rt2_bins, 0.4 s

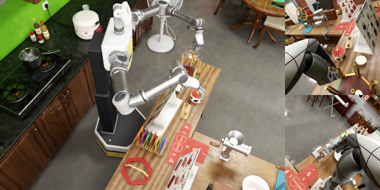R 559 -399 643, 0 0 -100, 100 0 0, 104, tips 9 -10 133, 25 112 135, 6 113 135, -11 113 131. L 621 309 323, -19 -9 -98, -42 91 0, 3, tips 16 -36 134, 17 -61 136, 7 -49 69, -11 -46 61. Base. Camera 387 -1394 1898, -7 60 -80, 99 13 1

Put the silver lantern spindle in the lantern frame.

0 128 128 128 128 128 128 0 128 128 128 128 128 128 128 128 128 128 128 128 124 129 117 127 128 129 255 128 128 128 128 128 128 128 128 128 128 128 128 128 128 128
